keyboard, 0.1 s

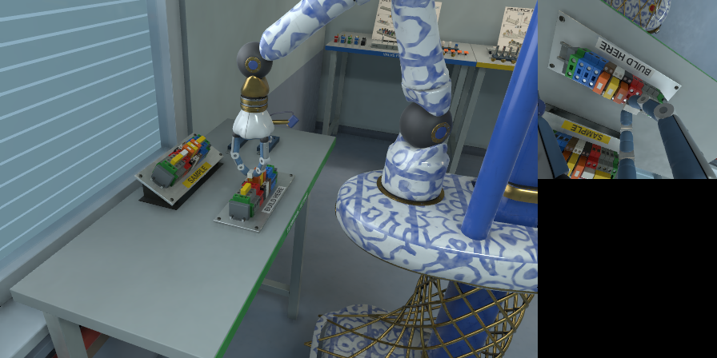R -21 454 845, 0 100 1, -34 1 -94, 81, tips 0 -119 120, 11 5 148, -13 6 150. Base. Camera 551, 2 49 87, 100 -4 0

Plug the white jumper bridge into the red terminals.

> w1 x15
